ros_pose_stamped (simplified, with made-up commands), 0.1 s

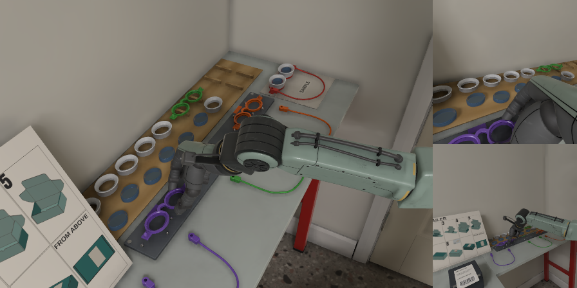R 559 120 786, 28 33 -90, 72 -70 -4, 24, tips 20 26 149, 20 85 150, 8 54 76, -14 52 67. Base. Camera 218 587 1428, 36 -66 -66, -88 -47 0
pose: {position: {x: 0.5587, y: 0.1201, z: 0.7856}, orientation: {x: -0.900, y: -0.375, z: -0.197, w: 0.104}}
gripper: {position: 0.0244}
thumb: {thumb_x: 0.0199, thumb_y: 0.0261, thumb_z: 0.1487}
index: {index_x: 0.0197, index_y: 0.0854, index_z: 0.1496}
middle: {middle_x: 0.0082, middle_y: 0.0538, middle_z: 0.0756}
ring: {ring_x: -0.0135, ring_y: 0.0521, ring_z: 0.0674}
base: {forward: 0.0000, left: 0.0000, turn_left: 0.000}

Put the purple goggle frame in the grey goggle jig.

pose: {position: {x: 0.5600, y: 0.1207, z: 0.7845}, orientation: {x: -0.900, y: -0.376, z: -0.197, w: 0.102}}
gripper: {position: 0.0096}
thumb: {thumb_x: 0.0199, thumb_y: 0.0355, thumb_z: 0.1465}
index: {index_x: 0.0209, index_y: 0.0761, index_z: 0.1480}
middle: {middle_x: 0.0082, middle_y: 0.0530, middle_z: 0.0762}
ring: {ring_x: -0.0135, ring_y: 0.0522, ring_z: 0.0674}
